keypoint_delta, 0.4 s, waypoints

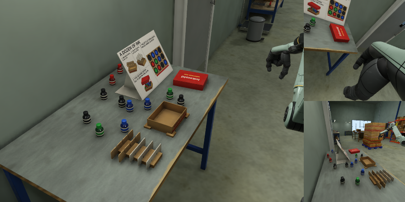R 564 572 1082, 0 100 2, -36 -2 93, 36, tips 20 18 149, 20 93 150, 8 53 90, -13 49 80. Base. Camera 842, -1 56 83, 100 1 0

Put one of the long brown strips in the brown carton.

R409525470492499522502499482t500515500i500488500m500500499r500500500 B500500500
